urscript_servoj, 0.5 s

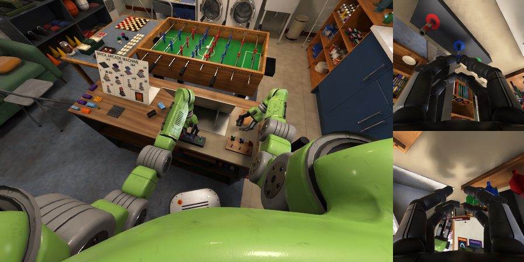R joints 36 27 39 16 146 148 -108, 476 -359 844, -17 63 -76, -97 -26 0, 17, tips 18 -17 147, 18 17 147, -18 17 146, -18 -17 146. L joints -27 10 52 36 133 145 -104, 461 -41 859, -28 -5 -96, 26 -97 -3, 4, tips 18 9 147, 18 -10 147, -18 -7 146, -18 5 146. Torso joints 718. Base. Camera 99 -13 1548, 49 -8 -87, -16 -99 0
servoj([0.6299, 0.4662, 0.6828, 0.2712, 2.5479, 2.5856, -1.8864]) # right
rq_move(220) # right
set_thumb([0.018, -0.017, 0.147]) # right
set_index([0.018, 0.017, 0.147]) # right
set_middle([-0.018, 0.017, 0.146]) # right
set_ring([-0.018, -0.017, 0.146]) # right
servoj([-0.4636, 0.1775, 0.9057, 0.6358, 2.3137, 2.5371, -1.8082]) # left
rq_move(248) # left
set_thumb([0.018, 0.009, 0.147]) # left
set_index([0.018, -0.010, 0.147]) # left
set_middle([-0.018, -0.007, 0.146]) # left
set_ring([-0.018, 0.005, 0.146]) # left
set_torso([0.718])
set_base([0.000, 0.000, 0.0000])

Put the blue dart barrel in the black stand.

servoj([0.6295, 0.4690, 0.6792, 0.2711, 2.5488, 2.5844, -1.8853]) # right
set_index([0.018, 0.016, 0.147]) # right
servoj([-0.4647, 0.1746, 0.8855, 0.6546, 2.3289, 2.5135, -1.7910]) # left
rq_move(255) # left
set_thumb([0.018, 0.002, 0.145]) # left
set_index([0.018, 0.000, 0.143]) # left
set_middle([-0.018, 0.000, 0.143]) # left
set_ring([-0.018, -0.002, 0.143]) # left
set_base([0.000, 0.000, 0.0002])
